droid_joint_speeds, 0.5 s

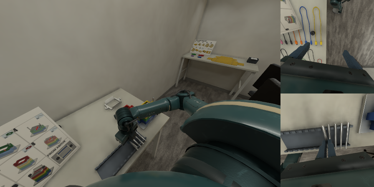R joints 55 44 -79 122 -120 93 56, 340 -149 66, 1 -3 -100, 33 -94 4, 7. L joints 91 138 -85 140 -86 94 -88, 132 459 227, 0 0 -100, -100 0 0, 110. Torso joints 439. Base. Head -36 37. Camera 100 -51 581, 64 -47 -61, -59 -81 0

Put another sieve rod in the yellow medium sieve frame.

[0.33, 0.67, 0.00, 0.37, 0.01, 0.00, -1.47, 1.00, 0.00, 0.00, 0.00, 0.00, 0.00, 0.00, 0.00, 0.00, 0.000, 0.000, 0.000, 0.000, 0.00, 0.00]
